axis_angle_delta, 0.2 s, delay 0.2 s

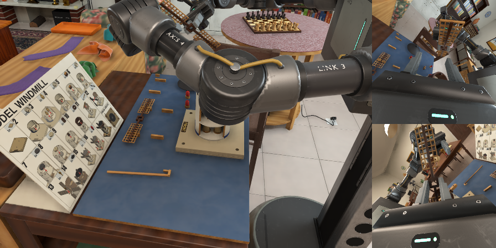R 563 -84 354, 4 100 -4, 77 -6 -64, 24. L 616 27 369, -17 -93 -31, -87 -1 50, 60. Base. Camera 432 808 661, 13 -78 -61, -99 -17 1

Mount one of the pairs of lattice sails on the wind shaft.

right position: 0.0 -0.1 0.1; rotation: 0.72 0.69 0.02 0.5; gripper: 0.0
left position: -1.2 -6.1 2.8; rotation: -0.66 0.73 0.14 14.3
base: 0.0 0.0 0.0
